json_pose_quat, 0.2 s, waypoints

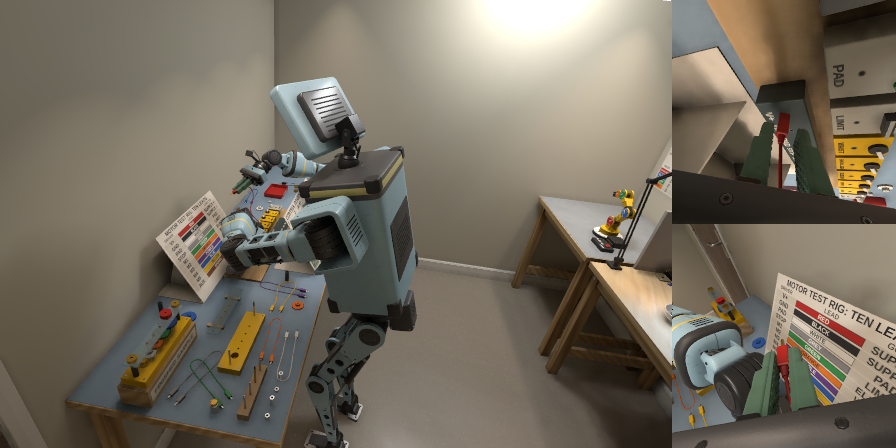R 550 -96 342, 27 87 -42, 95 -31 -3, 11. L 464 -140 83, -14 -52 -84, 96 -27 0, 21. Base. Camera -261 1066 995, 27 -83 -49, -93 -35 8
{"right": {"position": [0.550, -0.096, 0.342], "rotation": [0.326, -0.687, -0.489, -0.427], "gripper": 0.011}, "left": {"position": [0.464, -0.140, 0.083], "rotation": [0.170, 0.765, 0.580, -0.222], "gripper": 0.021}, "base": [0.000, 0.000, 0.000]}

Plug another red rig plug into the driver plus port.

{"right": {"position": [0.549, -0.090, 0.337], "rotation": [0.319, -0.688, -0.501, -0.416], "gripper": 0.000}, "left": {"position": [0.470, -0.114, 0.111], "rotation": [0.169, 0.765, 0.580, -0.224]}}
